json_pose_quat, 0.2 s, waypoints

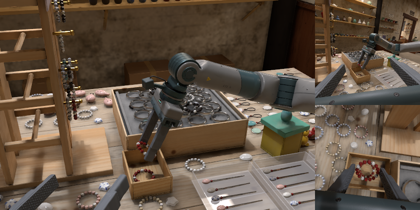R 691 -205 115, 29 29 -91, 71 -71 0, 70. L 579 153 303, 20 -98 -7, -95 -21 25, 128. Camera 264 446 666, 45 -76 -46, -86 -51 0
{"right": {"position": [0.691, -0.205, 0.115], "rotation": [0.081, -0.903, -0.373, -0.194], "gripper": 0.070}, "left": {"position": [0.579, 0.153, 0.303], "rotation": [0.494, 0.620, -0.388, 0.470], "gripper": 0.128}}

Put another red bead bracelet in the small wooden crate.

{"right": {"position": [0.693, -0.206, 0.060], "rotation": [0.081, -0.903, -0.373, -0.196], "gripper": 0.065}, "left": {"position": [0.579, 0.152, 0.303], "rotation": [0.494, 0.620, -0.389, 0.470]}}
